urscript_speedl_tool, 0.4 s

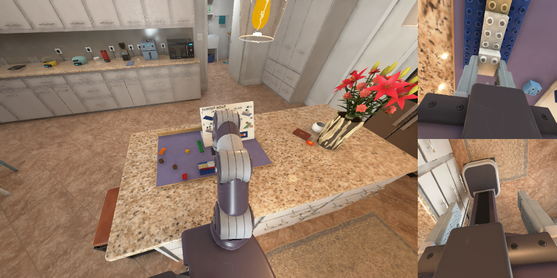R 406 524 -98, 0 100 0, 24 0 -97, 94. L 63 744 558, 4 100 2, -23 -1 97, 31. Base. Head 76 45. Camera 1744, 0 70 71, 100 0 0

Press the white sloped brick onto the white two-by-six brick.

speedl(in_tool([0.000, -0.003, 0.000, 0.00, 0.00, 0.00]), a=5) # right
rq_move(0) # right
speedl(in_tool([-0.003, 0.002, -0.015, 0.00, 0.00, 0.00]), a=5) # left
rq_move(255) # left
set_base([0.000, 0.000, 0.000])
set_head([0.00, 0.00])
